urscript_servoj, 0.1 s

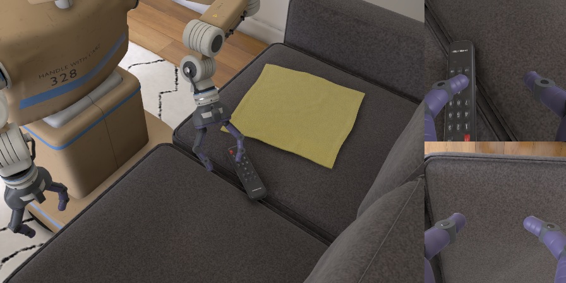R joints 158 52 -116 125 -84 28 68, 398 -337 138, 0 0 -100, 0 100 0, 62, tips 0 -40 146, 0 39 147. L joints 117 19 -92 108 -65 -32 -131, 569 49 77, 58 -32 -75, -53 -84 -5, 59, tips 0 39 146, 0 -37 147. Torso joints 36. Camera 972 -488 942, -41 50 -76, 78 62 -1
servoj([2.7622, 0.9089, -2.0174, 2.1760, -1.4703, 0.4836, 1.1842]) # right
rq_move(130) # right
set_thumb([0.000, -0.040, 0.146]) # right
set_index([0.000, 0.039, 0.147]) # right
servoj([2.0413, 0.3335, -1.6048, 1.8773, -1.1358, -0.5598, -2.2891]) # left
rq_move(136) # left
set_thumb([0.000, 0.039, 0.146]) # left
set_index([0.000, -0.037, 0.147]) # left
set_torso([0.036])

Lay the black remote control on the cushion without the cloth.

set_thumb([0.000, -0.039, 0.146]) # right
servoj([2.0504, 0.4254, -1.6027, 1.9570, -1.1471, -0.5677, -2.2838]) # left
rq_move(131) # left
set_thumb([0.000, 0.040, 0.146]) # left
set_index([0.000, -0.038, 0.146]) # left
